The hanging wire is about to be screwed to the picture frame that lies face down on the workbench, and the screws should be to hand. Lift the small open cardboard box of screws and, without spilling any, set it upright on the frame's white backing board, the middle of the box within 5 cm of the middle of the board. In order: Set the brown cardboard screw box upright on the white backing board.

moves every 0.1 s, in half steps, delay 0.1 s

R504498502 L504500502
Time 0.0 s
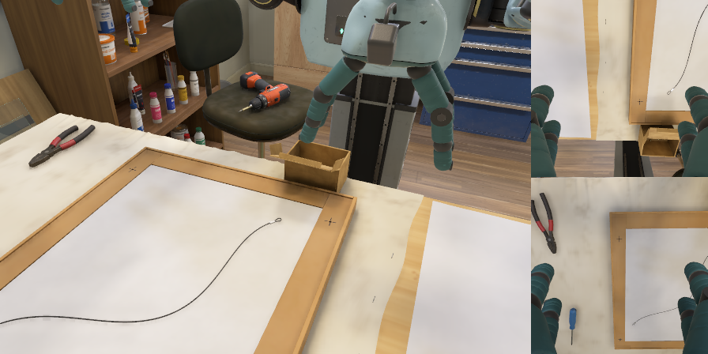C535 R439531408500600500592500461112t519434631i519566631m481566631r481434631e459484482 L527551340500600500408500539112t519566631i519434631m481434631r481566631e590524375

Lt500502499i500498499m500498499r500502499
Lt500510495i500490495m500490495r500510495
Lt500520489i500480489m500480489r500520489
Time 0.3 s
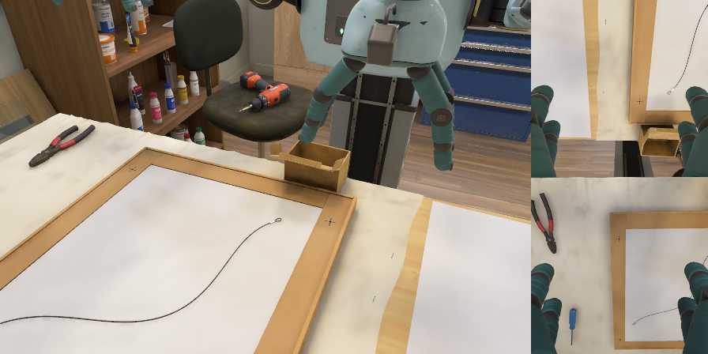C535 R439531408500600500592500461112t519434631i519566631m481566631r481434631e459484482 L527551340500600500408500539112t519567630i519433631m481433631r481567631e590524375

Lt500524484i500476484m500476484r500524484
Lt500518487i500480486m500480486r500520486
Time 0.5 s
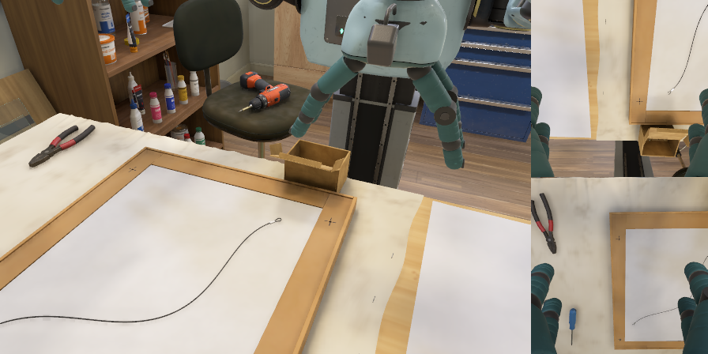C535 R439531408500600500592500461112t519434631i519566631m481566631r481434631e459484482 L527551340500600500408500539112t519581624i519421625m481421625r481579625e590524375

hold
hold
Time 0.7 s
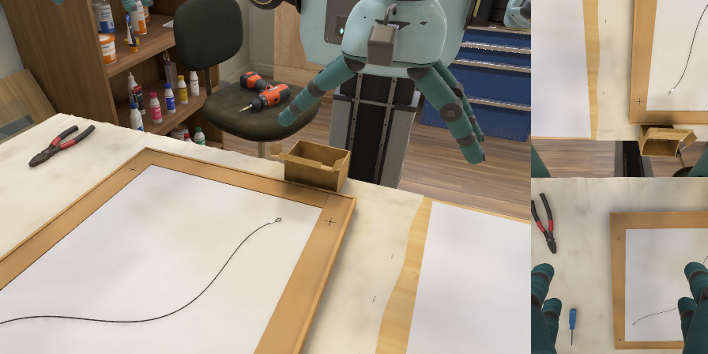C535 R439531408500600500592500461112t519434631i519566631m481566631r481434631e459484482 L527551340500600500408500539112t519593615i519408616m481408616r481592616e590524375

Lt500501499
Lt500499501i500501501m500501501r500499501
L502500511497500502500t500487509i500514509m500514509r500486509
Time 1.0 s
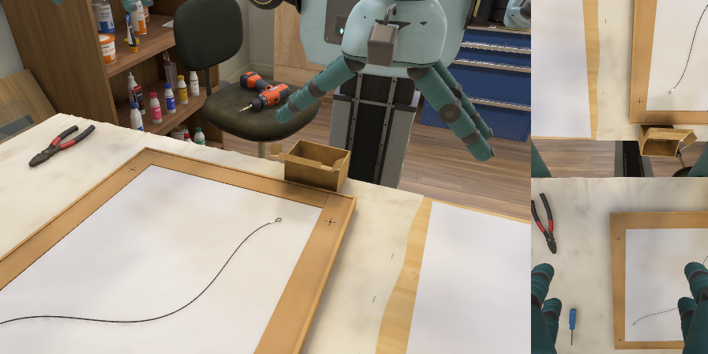C535 R439531408500600500592500461112t519434631i519566631m481566631r481434631e459484482 L527551340500600500408500539112t519594613i519405613m481405613r481595613e590524375

L501502525493500504500e528500492
L501508551485502507500e551492488
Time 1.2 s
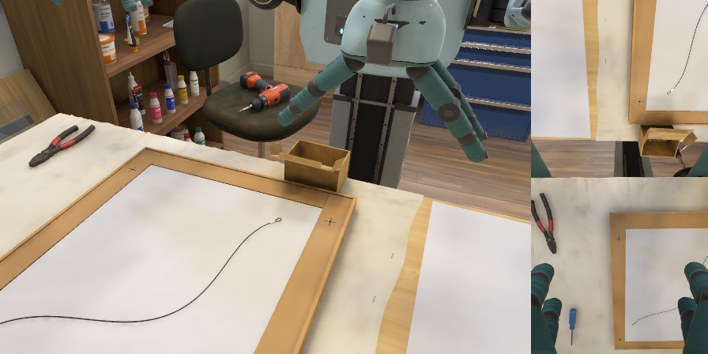C535 R439531408500600500592500461112t519434631i519566631m481566631r481434631e459484482 L527551341500600499408500539112t519587619i519412618m481412618r481588618e590524375

L499514580480502510500t500491505i500510506m500510506r500490506e568480489
R504498502 L499522606478502511500t500491505i500509506m500509506r500491506e568482492
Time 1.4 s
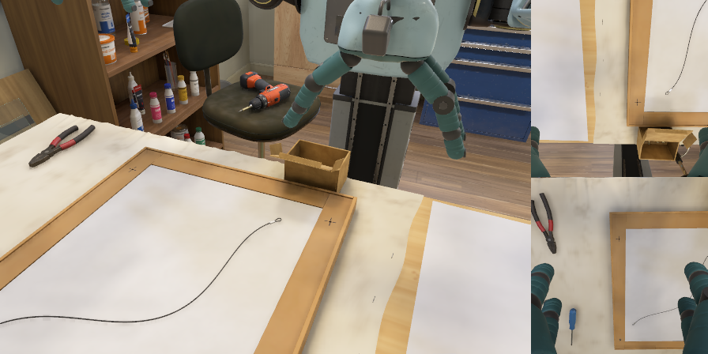C535 R439531408500600500592500461112t519434631i519566631m481566631r481434631e459484482 L527552345498600494408500539112t519581622i519419622m481419622r481581622e594524374

L498526625477502512500i500506504m500506504r500494504
L497530635477502512500t500496502i500505502m500505502r500495502
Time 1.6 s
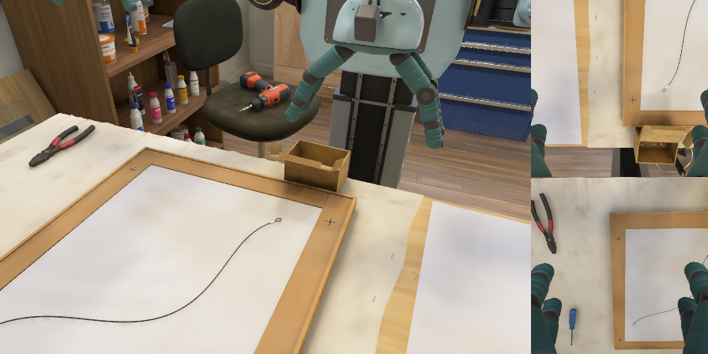C535 R439531408500600500592500461112t519434631i519566631m481566631r481434631e459484482 L526554354494599486408500539112t519575626i519424626m481424626r481576626e601522373

L495530639477502512500t500489505i500517506m500517506r500483506
L494530637477502512500t500496501i500508503m500508503r500492503
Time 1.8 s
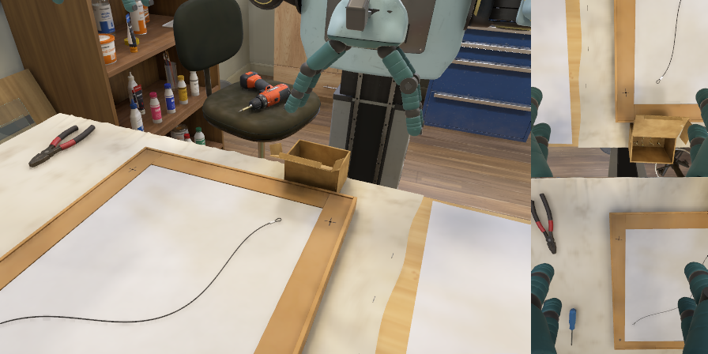C535 R439531408500600500592500461112t519434631i519566631m481566631r481434631e459484482 L526557366491597478408500540112t519573627i519427627m481427627r481573627e605522373

L494530637477502512500t500492503i500515505m500515505r500485505
L496536636476504510500t500502501i500496500m500496500r500504500
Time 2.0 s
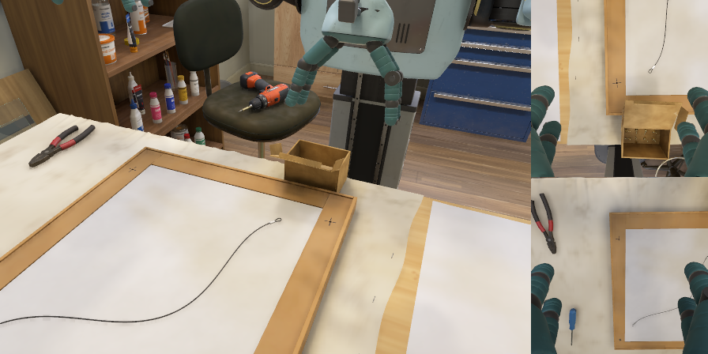C535 R439531408500600500592500461112t519434631i519566631m481566631r481434631e459484482 L525559377487595471409500540112t519567629i519435630m481435630r481565630e605521373

L495542634474504511500t500506498i500491497m500491497r500509497
L495554620474504511500
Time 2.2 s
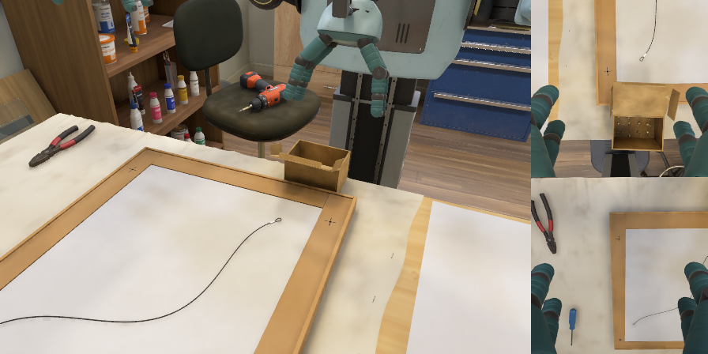C535 R439531408500600500592500461112t519434631i519566631m481566631r481434631e459484482 L525562388484592464409500541112t519568630i519436631m481436631r481564631e602521373

L497566600475502513500
L499568571478502511500
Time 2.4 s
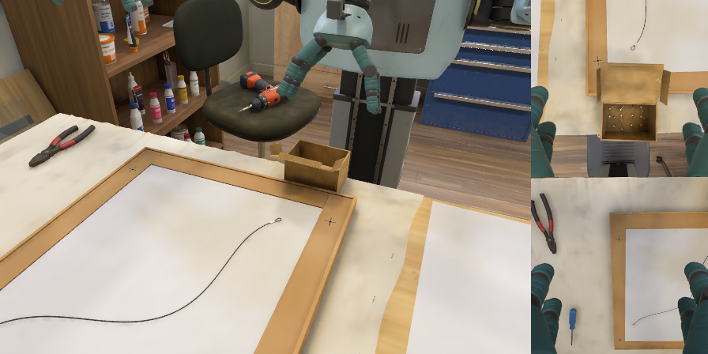C535 R439531408500600500592500461112t519434631i519566631m481566631r481434631e459484482 L524567398480588456409501542112t519572628i519429628m481429628r481571628e596520375

L502560541485502509500
L504542521490502506500
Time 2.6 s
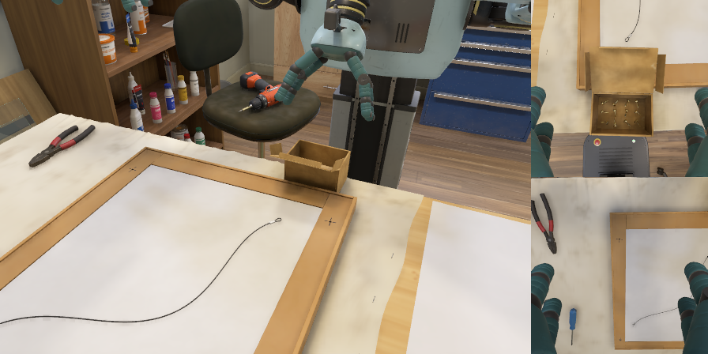C535 R439531408500600500592500461112t519434631i519566631m481566631r481434631e459484482 L524573404477584451409500542112t519573627i519428628m481428628r481572628e590520376

hold
hold
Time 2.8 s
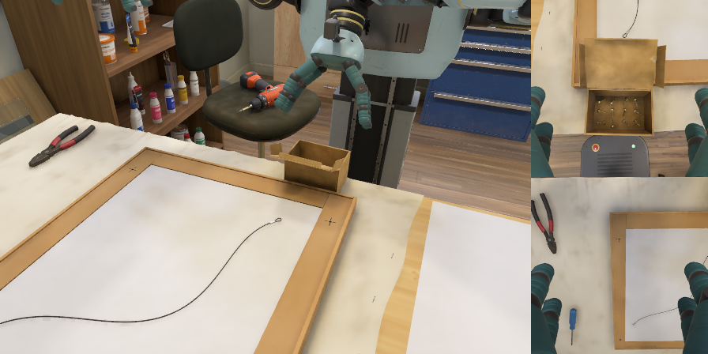C535 R439531408500600500592500461112t519434631i519566631m481566631r481434631e459484482 L524577405476582448409500542112t519573627i519428628m481428628r481572628e587521377

hold
hold
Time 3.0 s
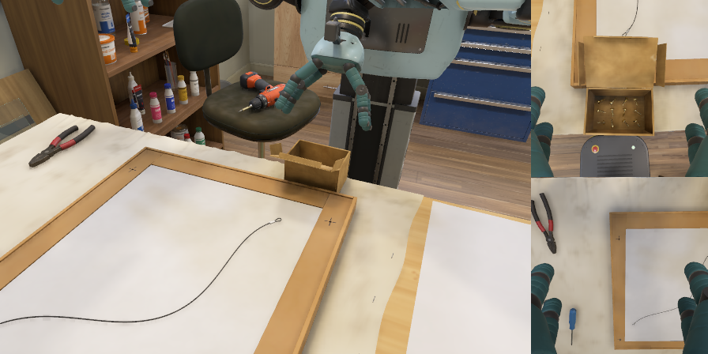C535 R439531408500600500592500461112t519434631i519566631m481566631r481434631e459484482 L524577406475582448410500543112t519573627i519428628m481428628r481572628e587521377

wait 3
L505498501
hold
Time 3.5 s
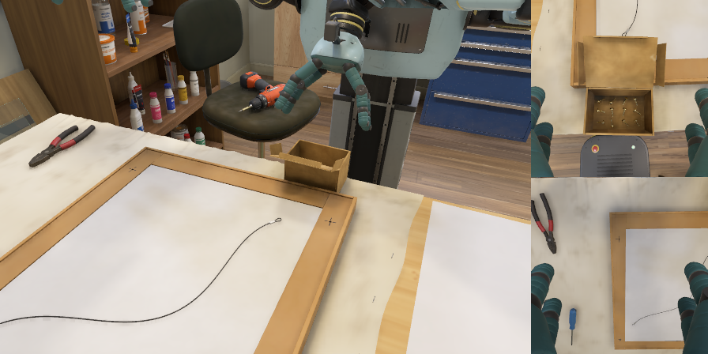C535 R439531408500600500592500461112t519434631i519566631m481566631r481434631e459484482 L524577406475582448410500543112t519573627i519428628m481428628r481572628e587521377

hold
hold
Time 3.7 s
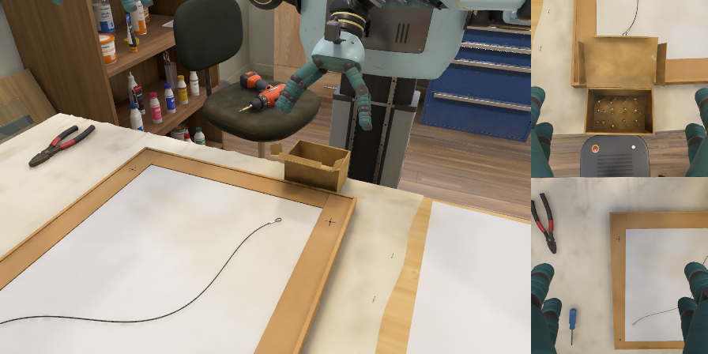C535 R439531408500600500592500461112t519434631i519566631m481566631r481434631e459484482 L524577406475582448410500543112t519573627i519428628m481428628r481572628e587521377

L502516499
L502534499
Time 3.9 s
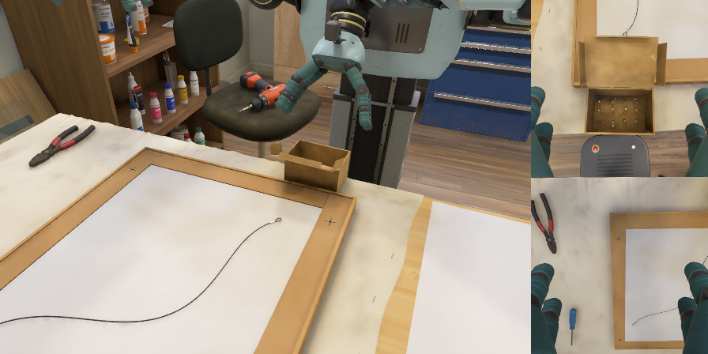C535 R439531408500600500592500461112t519434631i519566631m481566631r481434631e459484482 L524577406475582448410500543112t519573627i519428628m481428628r481572628e587521377

L499562498500502500500
L499580498
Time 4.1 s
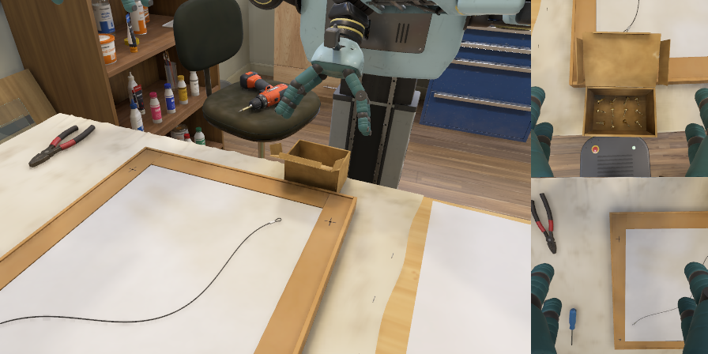C535 R439531408500600500592500461112t519434631i519566631m481566631r481434631e459484482 L524581405475582448410500543112t519573627i519428628m481428628r481572628e587522377

L501586497
L502578499t500494503i500506503m500506503r500494503
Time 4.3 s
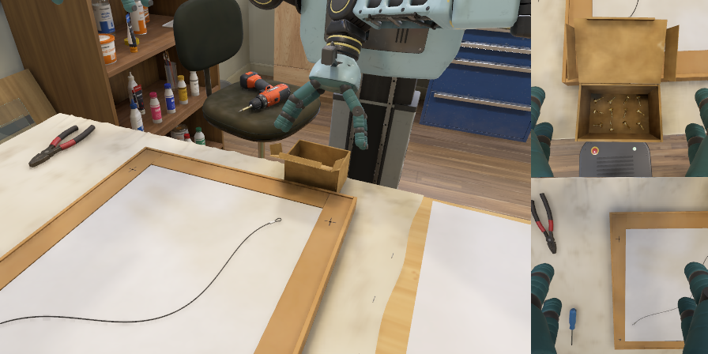C535 R439531408500600500592500461112t519434631i519566631m481566631r481434631e459484482 L523588405475582448410500543112t519573627i519428628m481428628r481572628e585525377

L502560499t500488504i500512504m500512504r500488504
L503544501t500489503
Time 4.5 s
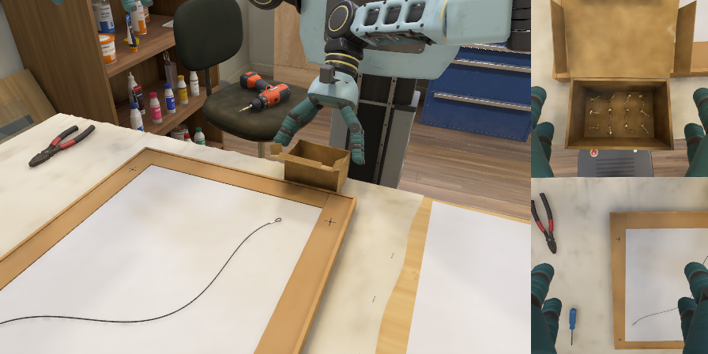C535 R439531408500600500592500461112t519434631i519566631m481566631r481434631e459484482 L523595405475582448410500543112t519570629i519430629m481430629r481570629e584528377

L504524500t500490501i500510501m500510501r500490501
Lt500497501i500503501m500503501r500497501
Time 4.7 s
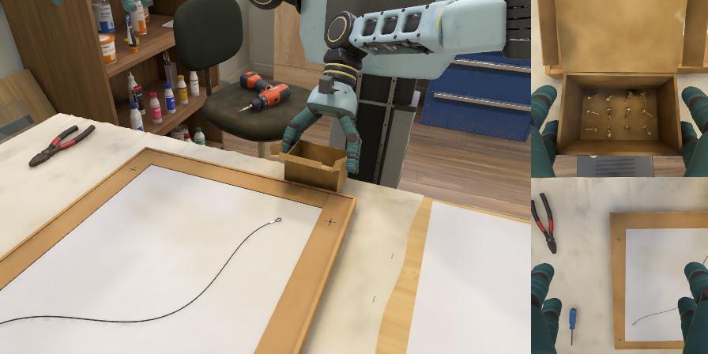C535 R439531408500600500592500461112t519434631i519566631m481566631r481434631e459484482 L523598404475582448410500543108t519562631i519438631m481437631r481563631e583530377

Lt500496502i500507503m500508503r500492503
Lt500493502i500513503m500514504r500486504
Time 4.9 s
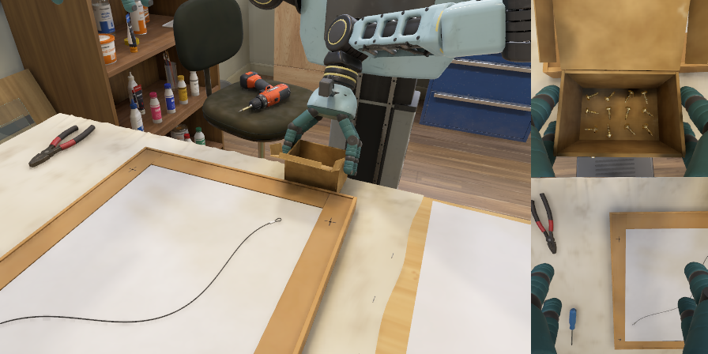C535 R439531408500600500592500461112t519434631i519566631m481566631r481434631e459484482 L523599405475582448410500543103t519559631i519441631m481439631r481562631e583531377

Lt500490502i500516503m500518504r500481504
hold
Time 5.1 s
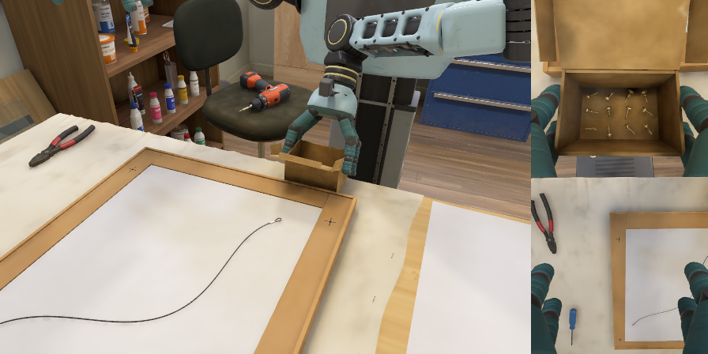C535 R439531408500600500592500461112t519434631i519566631m481566631r481434631e459484482 L523599405475582449410500543097t519557632i519444633m481441632r481560632e584531377

hold
Li500513502m500512502r500487503
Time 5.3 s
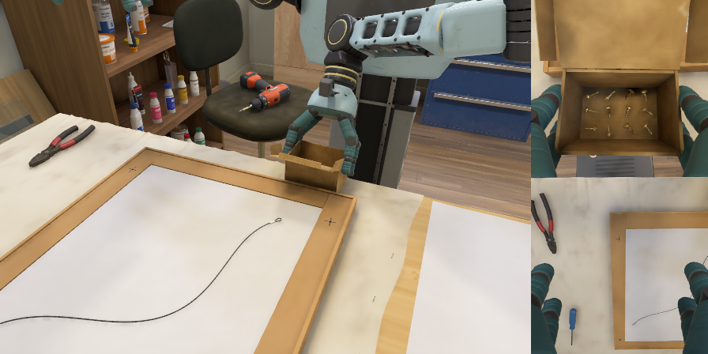C535 R439531408500600500592500461112t519434631i519566631m481566631r481434631e459484482 L523599404475582449410500544095t519556632i519445633m481444633r481556632e584531377

L501500502
hold
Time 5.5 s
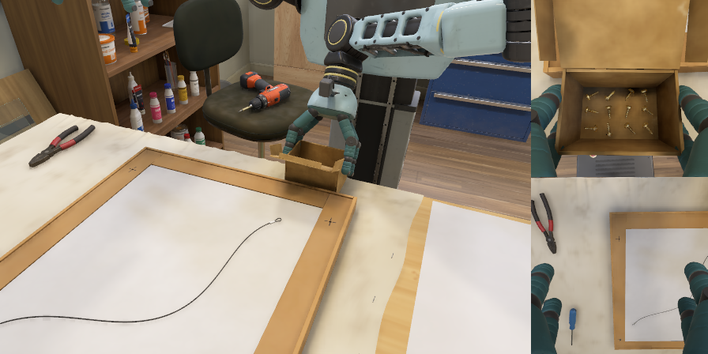C535 R439531408500600500592500461112t519434631i519566631m481566631r481434631e459484482 L523599404475582448410500543095t519556632i519445633m481445633r481556633e584531377

hold
hold
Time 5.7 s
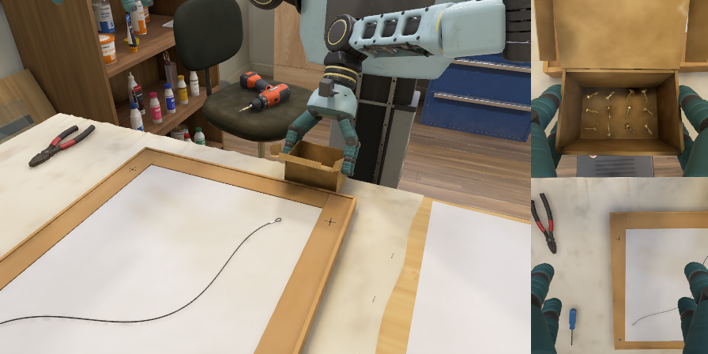C535 R439531408500600500592500461112t519434631i519566631m481566631r481434631e459484482 L523599405475582448410500543095t519556632i519445633m481445633r481556633e583531377

L503492501
L503478501
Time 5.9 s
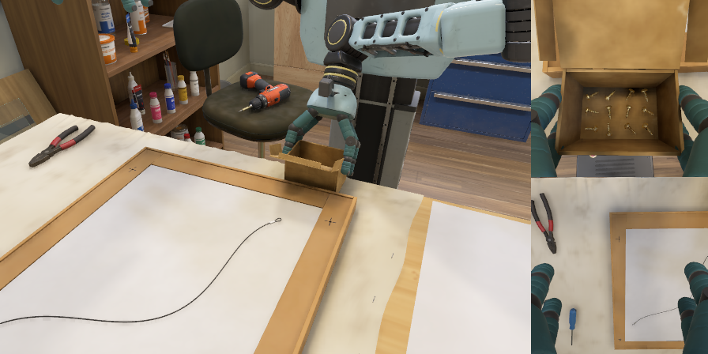C535 R439531408500600500592500461112t519434631i519566631m481566631r481434631e459484482 L523599405475582448410500543095t519556632i519445633m481445633r481556633e583531377

L502454499
L498432497
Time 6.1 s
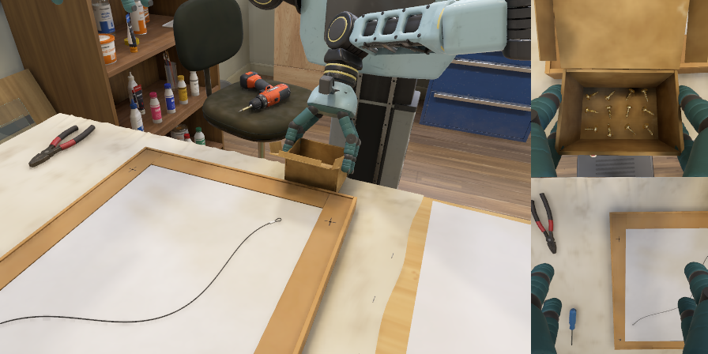C535 R439531408500600500592500461112t519434631i519566631m481566631r481434631e459484482 L523597404475582449410500544095t519556632i519445633m481445633r481556633e584530377

L494424494
L491436489
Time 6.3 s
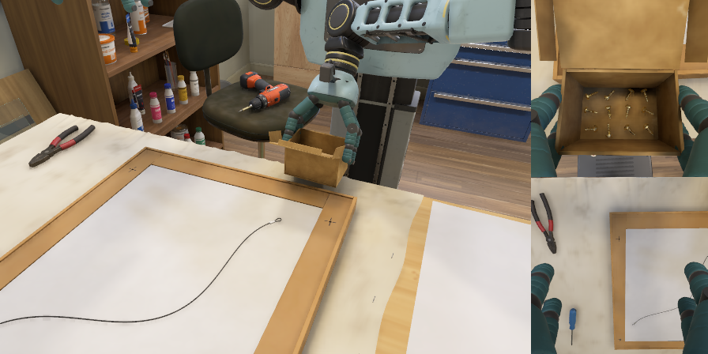C535 R439531408500600500592500461112t519434631i519566631m481566631r481434631e459484482 L523591404475582449410500544095t519556632i519445633m481445633r481556633e585528377

L491456489
hold
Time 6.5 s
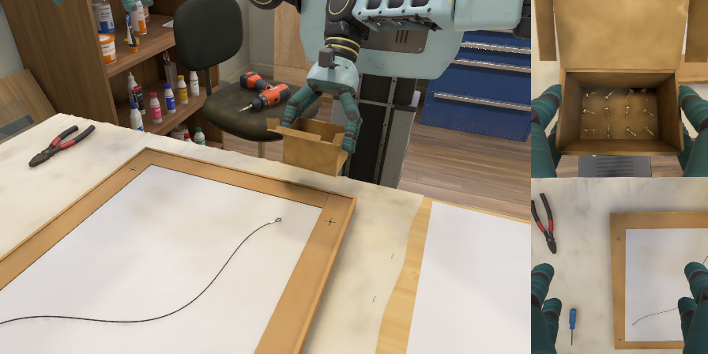C535 R439531408500600500592500461112t519434631i519566631m481566631r481434631e459484482 L522585403475582449410500544095t519556632i519445633m481445633r481556633e586525376

L499490498
hold
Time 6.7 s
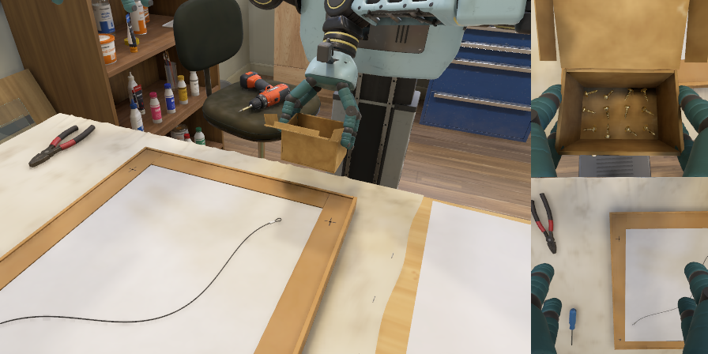C535 R439531408500600500592500461112t519434631i519566631m481566631r481434631e459484482 L521584402475582449410500544095t519556632i519445633m481445633r481556633e587524376

hold
hold
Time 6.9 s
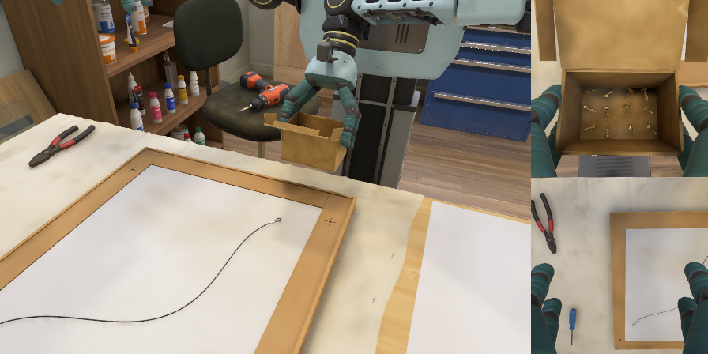C535 R439531408500600500592500461112t519434631i519566631m481566631r481434631e459484482 L521584402475582449410500544095t519556632i519445633m481445633r481556633e587524377

L494498490498504501500
L482498478498510501500
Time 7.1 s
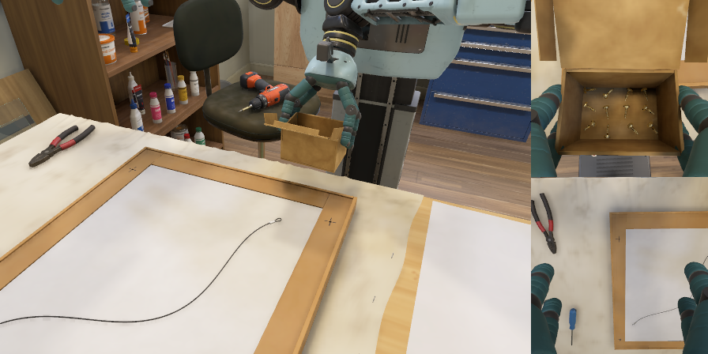C535 R439531408500600500592500461112t519434631i519566631m481566631r481434631e459484482 L521584402475582449410500544095t519556632i519445633m481445633r481556633e587524377

L465498461500516500500
L451498446500520500500
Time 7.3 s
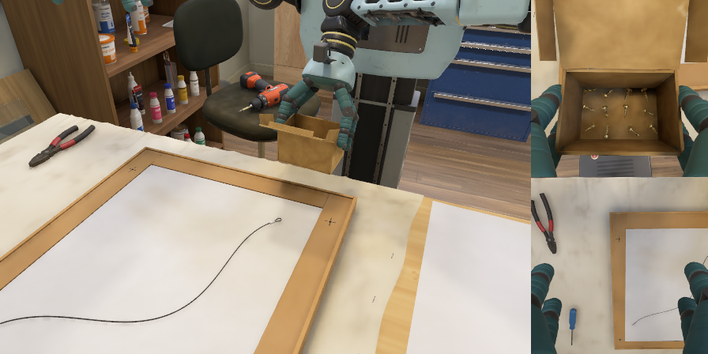C535 R439531408500600500592500461112t519434631i519566631m481566631r481434631e459484482 L519584400473582449412500547095t519556632i519445633m481445633r481556633e587524376

L435496427500524500500
L422496414498524501500t500492502i500514502r500489502
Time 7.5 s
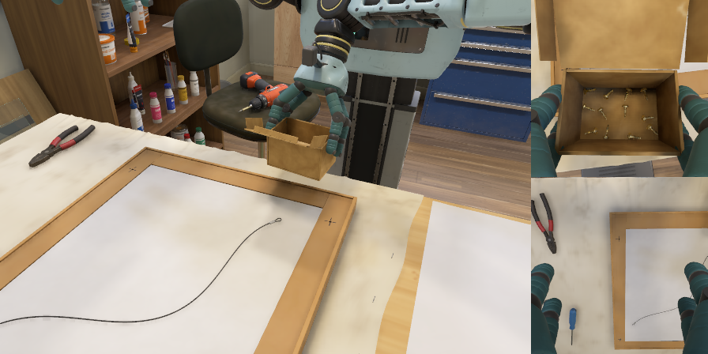C535 R439531408500600500592500461112t519434631i519566631m481566631r481434631e459484482 L514584395471582451414501552095t519556632i519445633m481445633r481556633e589524376

L414494407499526503500
L410494402499526503500
